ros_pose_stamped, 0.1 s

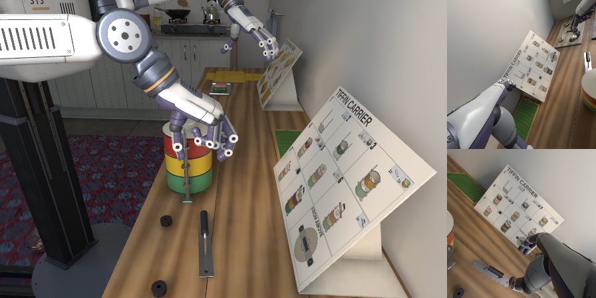R 646 -180 222, 0 0 -100, 87 48 0, 56, tips 15 11 125, 24 82 125, 7 82 125, -10 40 66, -21 39 59. L 578 220 311, 0 0 -100, -96 30 0, 96, tips 15 35 108, 21 -128 108, 4 -128 109, -12 -129 106, -31 -124 85. Base. Camera 867 -586 473, -35 81 -47, 91 41 1
right_pose: {position: {x: 0.6463, y: -0.1805, z: 0.2217}, orientation: {x: -0.508, y: -0.862, z: 0.001, w: 0.000}}
right_gripper: {position: 0.0555}
right_thumb: {thumb_x: 0.0152, thumb_y: 0.0115, thumb_z: 0.1246}
right_index: {index_x: 0.0235, index_y: 0.0821, index_z: 0.1250}
right_middle: {middle_x: 0.0066, middle_y: 0.0819, middle_z: 0.1251}
right_ring: {ring_x: -0.0098, ring_y: 0.0398, ring_z: 0.0655}
right_little: {little_x: -0.0213, little_y: 0.0388, little_z: 0.0595}
left_pose: {position: {x: 0.5779, y: 0.2205, z: 0.3114}, orientation: {x: 0.593, y: -0.805, z: 0.000, w: 0.001}}
left_gripper: {position: 0.0960}
left_thumb: {thumb_x: 0.0151, thumb_y: 0.0347, thumb_z: 0.1081}
left_index: {index_x: 0.0208, index_y: -0.1284, index_z: 0.1084}
left_middle: {middle_x: 0.0038, middle_y: -0.1284, middle_z: 0.1094}
left_ring: {ring_x: -0.0122, ring_y: -0.1292, ring_z: 0.1060}
left_little: {little_x: -0.0306, little_y: -0.1237, little_z: 0.0851}
base: {forward: 0.0000, left: 0.0000, turn_left: 0.000}

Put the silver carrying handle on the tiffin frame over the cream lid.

right_pose: {position: {x: 0.6463, y: -0.1805, z: 0.2167}, orientation: {x: -0.508, y: -0.862, z: 0.001, w: 0.000}}
right_gripper: {position: 0.0554}
right_thumb: {thumb_x: 0.0153, thumb_y: 0.0110, thumb_z: 0.1246}
right_index: {index_x: 0.0237, index_y: 0.0827, index_z: 0.1255}
right_middle: {middle_x: 0.0065, middle_y: 0.0827, middle_z: 0.1251}
right_ring: {ring_x: -0.0098, ring_y: 0.0395, ring_z: 0.0649}
right_little: {little_x: -0.0212, little_y: 0.0388, little_z: 0.0599}
left_pose: {position: {x: 0.5777, y: 0.2205, z: 0.3124}, orientation: {x: 0.593, y: -0.805, z: 0.000, w: 0.000}}
left_thumb: {thumb_x: 0.0151, thumb_y: 0.0349, thumb_z: 0.1079}
left_ring: {ring_x: -0.0121, ring_y: -0.1292, ring_z: 0.1059}
left_little: {little_x: -0.0303, little_y: -0.1239, little_z: 0.0844}
